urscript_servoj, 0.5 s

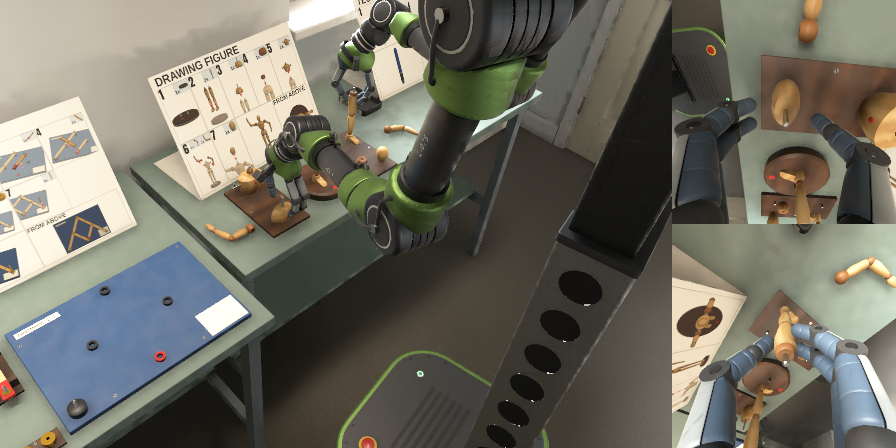R joints 17 12 84 32 -72 125, 582 -318 139, 0 0 -100, -82 -57 0, 17, tips 0 -18 146, 12 16 147, -12 17 147. L joints -26 5 80 -13 -47 -159, 520 30 60, -1 0 -100, 98 -18 -1, 58, tips 0 38 145, 12 -37 147, -12 -37 147. Torso joints 740. Base. Camera -132 820 990, 39 -60 -70, -81 -59 6
servoj([0.2998, 0.2174, 1.4626, 0.5587, -1.2536, 2.1772]) # right
rq_move(220) # right
set_thumb([0.000, -0.018, 0.146]) # right
set_index([0.012, 0.016, 0.147]) # right
set_middle([-0.012, 0.017, 0.147]) # right
servoj([-0.4471, 0.0924, 1.3919, -0.2284, -0.8213, -2.7765]) # left
rq_move(137) # left
set_thumb([0.000, 0.038, 0.145]) # left
set_index([0.012, -0.037, 0.147]) # left
set_middle([-0.012, -0.037, 0.147]) # left
set_torso([0.740])
set_base([0.000, 0.000, 0.0000])

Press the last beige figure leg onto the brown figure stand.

servoj([0.2129, 0.1566, 1.6523, 0.5031, -1.3211, 2.3217]) # right
rq_move(252) # right
set_thumb([0.000, -0.004, 0.140]) # right
set_index([0.012, 0.006, 0.142]) # right
set_middle([-0.012, 0.005, 0.143]) # right
servoj([-0.4469, 0.0915, 1.3934, -0.2282, -0.8216, -2.7768]) # left
rq_move(136) # left
set_index([0.012, -0.038, 0.146]) # left
set_middle([-0.012, -0.038, 0.146]) # left
set_base([0.000, 0.000, 0.0003])
